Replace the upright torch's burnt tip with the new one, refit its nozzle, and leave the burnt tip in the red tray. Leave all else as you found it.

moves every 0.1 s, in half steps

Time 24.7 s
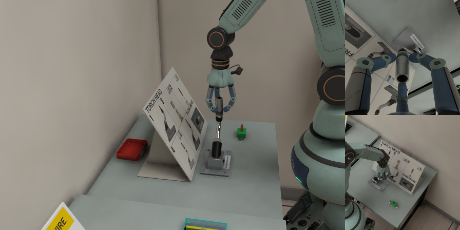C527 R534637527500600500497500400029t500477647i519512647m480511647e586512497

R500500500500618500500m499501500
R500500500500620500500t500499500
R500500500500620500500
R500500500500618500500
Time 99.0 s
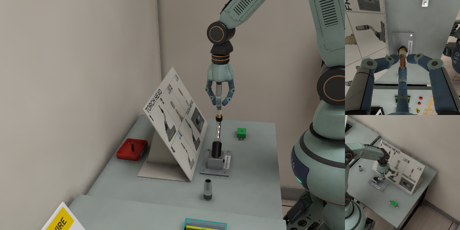C527 R533633527500600500575500434018t500484647i515509646m486509646e589511496

R502500500500506500500t500505500i497498500
R500502500500514500500t500505500i496498500m504498500
R500502500500554498500t500501499i496498500m504498500
R500500500500596498500t500500499i496498500m502499500
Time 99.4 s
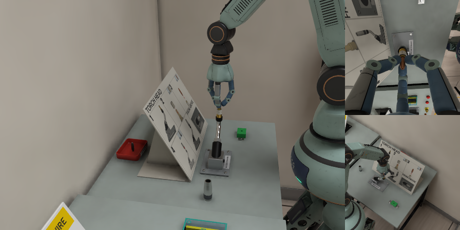C527 R533633527500600500560500420009t500488647i511507647m490506647e589511496

R502500500500616500500t500502499i500499500
R502500500500618500500t500506498i496498498m505496497
R500502500500620500500t500509496i492496495m509493494
R500502498500620500500t500511495i490494493m511491492
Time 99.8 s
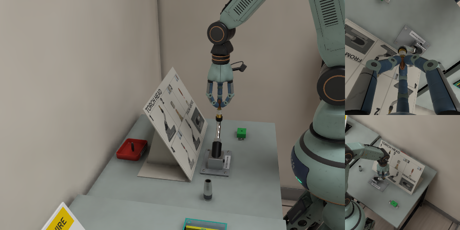C527 R534633527500600500476500403007t500489647i510505646m491507647e589511496

R500500498500618500500i490495494
R500500498500618500500i491495495
R500500500500618500500
R502500500500620500500
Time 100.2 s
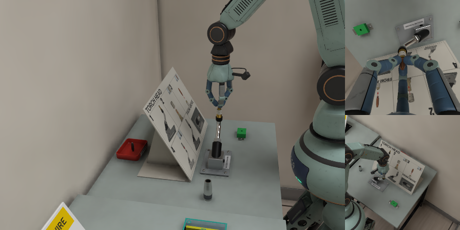C527 R534633527500600500409500458006t500489646i509505646m491507646e589511496

R500500498500620500500
R500500498500620500500
R500500500500618500500
R500500500500618500500
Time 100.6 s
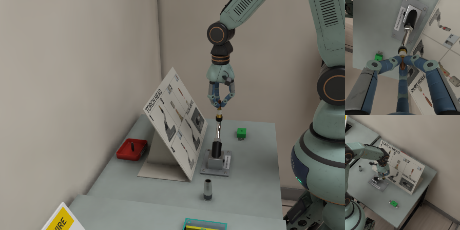C527 R534633527500600500411500545006t500490646i509505646m491507646e589511496

R500500500500618502500
R500500500500618502500
R502500500500618500500
R502500500500620500500
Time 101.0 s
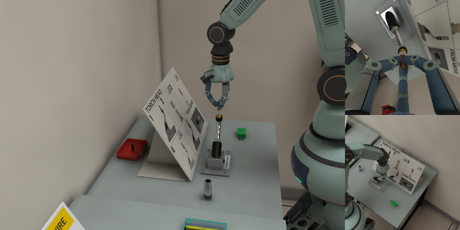C527 R533633527500600500479500598006t500490646i510505646m491507646e589511496

R500500500500620500500t500509496m509490494
R502500500500618500500
R502500500500620500500
R502502498500618500500
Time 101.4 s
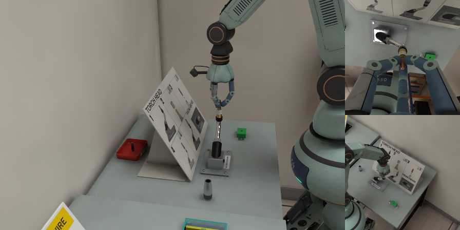C527 R533633527500600500564500577006t500489647i510505646m491507646e589511496

R502500498500618500500
R502500498500618500500
R500500498500620500500
R500500500500610500500t500507496i492497496m507493495
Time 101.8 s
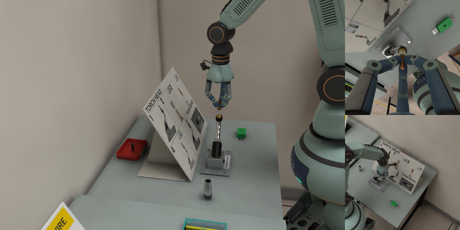C527 R533633527500600500600500498006t500489647i510505646m491506646e589511496

R502500500500564500500t500502499i497499499m502497499
R502500500500508500500t500499500i501500500m499500500
R500500500500448500500t500497500i503502500m497502500
R500502500500402500500t500495500i505503500m496503500
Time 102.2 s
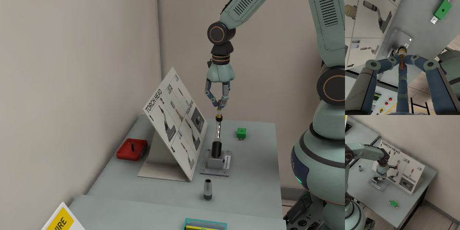C527 R534633527500600500599500487010t500487647i511505646m489507647e589511496

R500502500500384500500t500494499i506504500m495503499
R498500500500384500500t500496500i503502501m497501500
R498500500500382500500t500499500m498500500
R500500500500382500500
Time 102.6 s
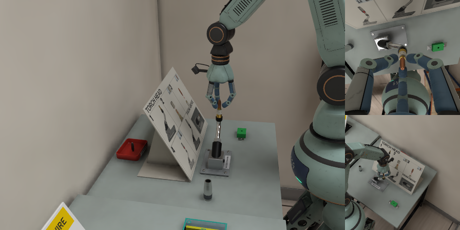C527 R533633527500600500573500568020t500482647i516509647m485509646e589511496

R500500500500384500500i499500500
R500500500500384500500
R500498500500382500500
R500498500500382500500
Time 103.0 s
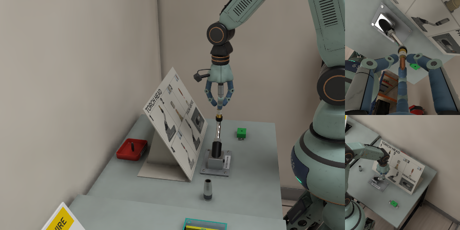C527 R533633527500600500494500600019t500482647i515509647m485509646e589511496

R500500498500382500500
R500502498500382500500
R500500500500384500500
R502500502500382500500
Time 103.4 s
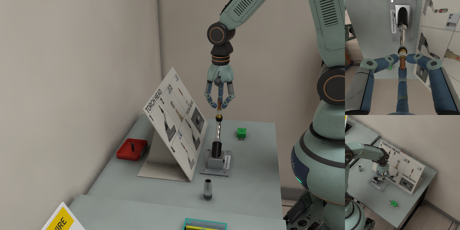C527 R534633526500600500419500558019t500482647i515509647m485509646e589511496

R502500500500382500500
R500500500500382500500
R498500500500382498500
R500500500500382498500
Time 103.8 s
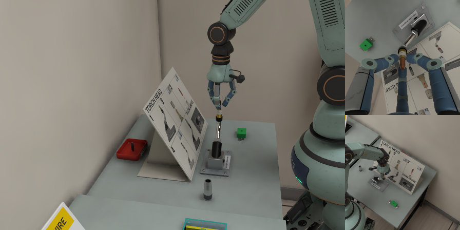C527 R534633527500600500404500473019t500482647i515509647m485509646e589511496

R500500500500382500500
R500500500500382500500
R500500500500384500500
R500500500500382500500
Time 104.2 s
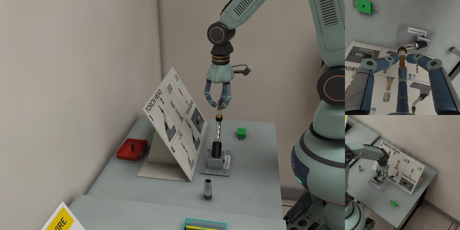C527 R534633527500600500460500408019t500482647i515509647m485509646e589511496

R500500502500382500500
R500500500500390500500
R500500500500432500500
hold
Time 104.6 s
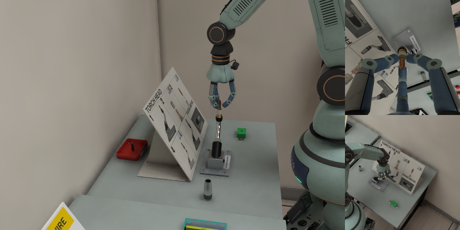C527 R534633527500600500532500405019t500482647i515509647m485509646e589511496

R500500500500496500500
hold
hold
R498500500500504500500t500506500i495497500m504498500
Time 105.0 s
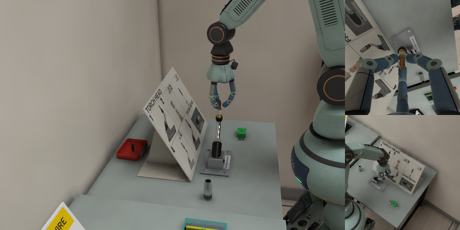C527 R534633527500600500533500406019t500482647i515509647m485509646e589511496

R498498500500506500500
R500498500500506500500t500506500i495497500m504497500
R500500500500514500500t500506500i495497500m504497500
R500500500500554500500t500501499i499499499m504497500
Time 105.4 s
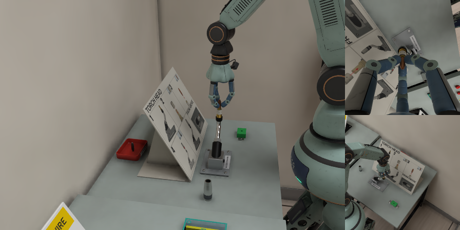C527 R533633527500600500527500404009t500488648i511506647m489506647e589511496

R500500500500594500500m502499500
R500502500500612500500t500505497i493497496m504497497
R500500500500614500500t500510496i489495495m507495495
R500500500500616500500t500512495i486493493m510493493
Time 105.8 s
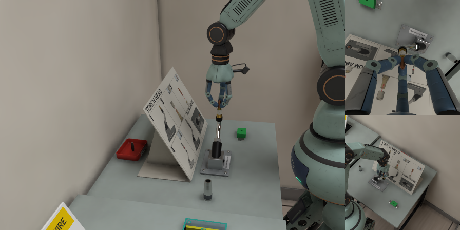C527 R533633527500600500452500412007t500489647i510505647m490506646e589511496

R500500498500616500500
R500500498500616500500t500510495
R500500498500616500500
R500500498500616500500i489493493
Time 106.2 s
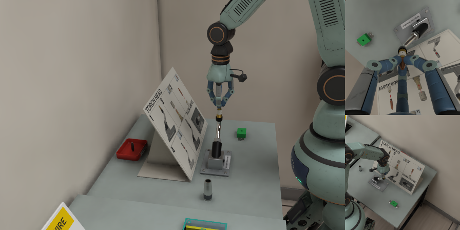C527 R534633527500600500402500481006t500489647i509505647m490505646e589511496

R500500500500616500500
R500500500500616500500
R500500500500616500500
R500500500500616500500
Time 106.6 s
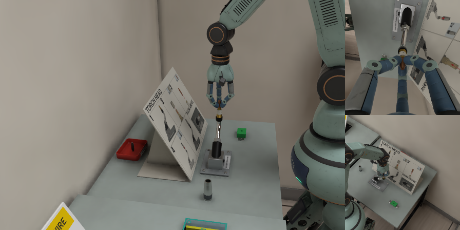C527 R534633527500600500422500563006t500490647i509506647m490506646e589511496

R500500500500616500500
R500500498500616502500
R500500498500616502500
R500500500500616500500i487496493m509491493
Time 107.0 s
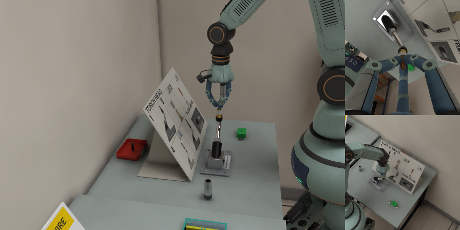C527 R534633526500600500498500600006t500490647i511503647m492508646e589511496

R498500500500618500500
R498500500500618500500i485499493m506488494
R500500500500608500500i486500494m505486494
R500500500500566500500i485502494m505484494
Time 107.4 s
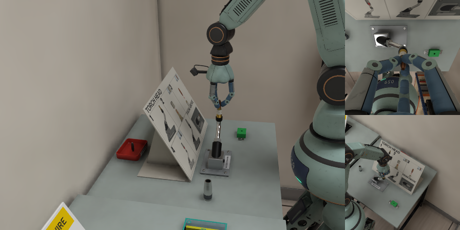C527 R533633527500600500574500567006t500490647i510501646m494510645e589511496

R502500498500524500500
Ri486505495m504483494
hold
R502500498500504500500t501511495i483505494m506481492
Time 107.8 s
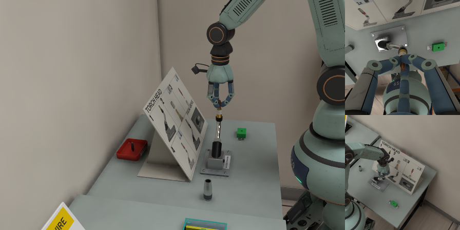C527 R533633527500600500581500558005t500490646i510500646m494510645e589511496

R502500498500528500500t501516491i476501488m511476487
R502500498500554500500t501517490i475501487m512474485
R502500498500566498500t501517490i475502487
R502500498500564498500t501517490m511473485
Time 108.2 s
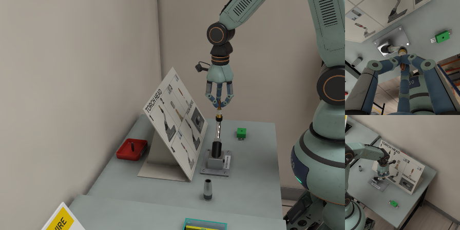C527 R533633527500600500596500528004t500491646i509500645m494510645e588511496

R502500498500540500500t501517490i475504487
R502498496500514500500t501517490i476506488
Rt501517489
Rt501517490
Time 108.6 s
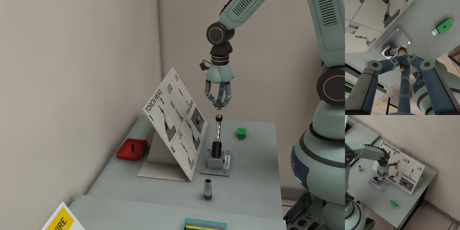C527 R533633527500600500599500510004t500491646i508499645m495511645e588511496

Rt501513493i482502491m511480489
Rt500505498i494500498m504494497
Rt500499500i501500500m499500500
Rt500497500i502502500m496501500
Rt500495499i503504499m494501500
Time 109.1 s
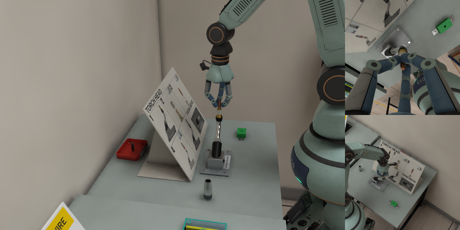C527 R533633527500600500599500510009t500488647i512498646m494513645e589511496

R502500498t500483499i514513500m482506501
Rt500481500i519516500m480505501
Rt500486500i516516500m485503501
Ri507508501m492500501
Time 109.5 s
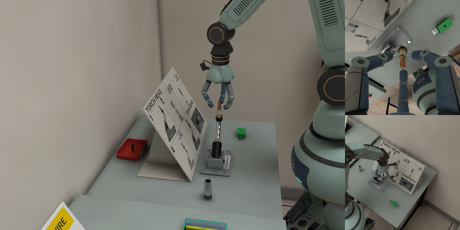C527 R533633527500600500599500510045t500470646i528514645m475516646e589511496

Rt500499500i500503501
R500498500500496500500m499499500
R500484500500482500500
R500468498500462500500i499499500
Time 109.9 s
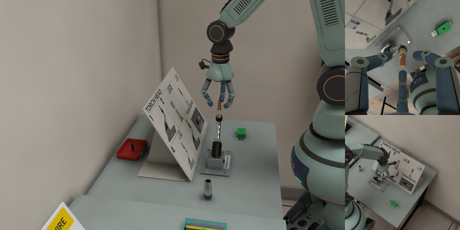C527 R533631527500600500598500520045t500470646i527516646m474515646e590511496

R498462492500438500500
R495462480500418500500
R486472447500410500500
R478486413500410500500
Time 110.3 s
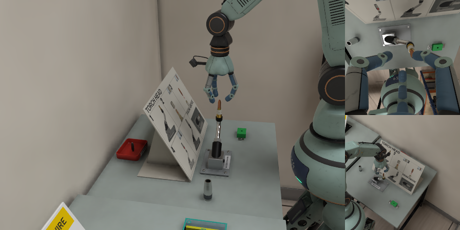C527 R531624518500600501569500573045t500470646i527515646m474515646e595509492

R475502389498410500500
R476514377498410500500
R474526375498412500500
R472536375498410500500
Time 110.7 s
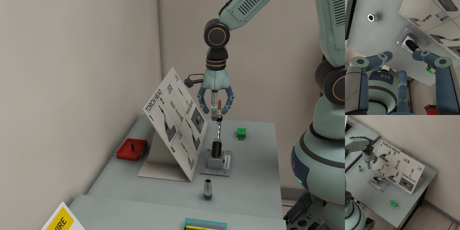C527 R525628492500600501507499600045t500470646i527515646m474515646e593509489

R472550381498410500500
R475562391498410500500
R479578403498410500500
R482592421496412500500
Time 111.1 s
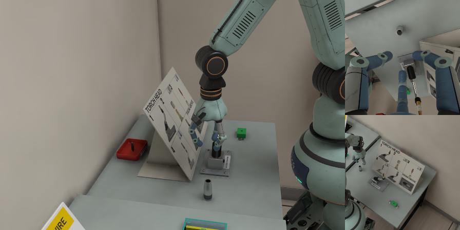C527 R520642470500600501442499582045t500470646i527515646m474515646e579514483

R485602443496412500500
R488600465498414500500
R493578484498430502500
R498550496498448502500
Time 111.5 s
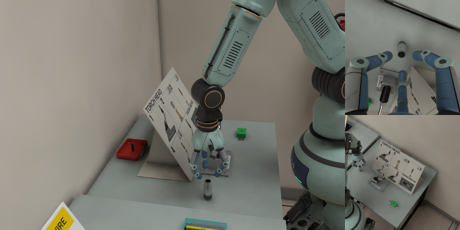C527 R518661463500600501407500537045t500470646i527515646m474515646e563524477

R502524500498472500500
hold
hold
hold
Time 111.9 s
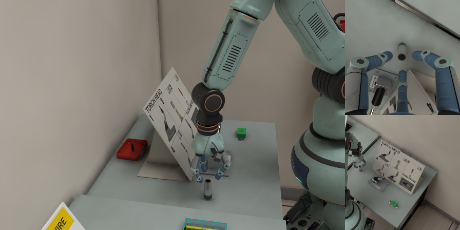C527 R518663463500600500404500529045t500470646i527515646m474515646e561526476

R500514500
R502532500
R502552500
R502564500
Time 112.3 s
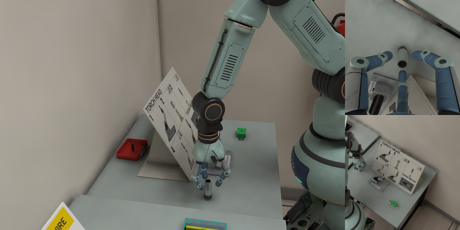C527 R518671463501600500405501530045t500470646i527515646m474515646e556530475

R502554500
R502534500500500502500
R502518500
hold
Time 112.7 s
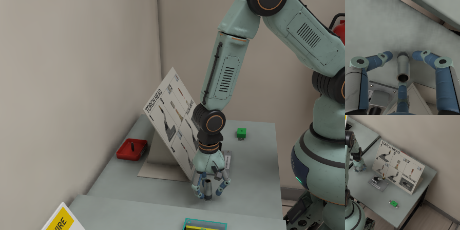C527 R518678463500600500405500530045t500470646i527515646m474515646e551535474

hold
Rt500505500i496498500m503498500
hold
Ri496498500m503498500
Rt500505500i496498500m504498500
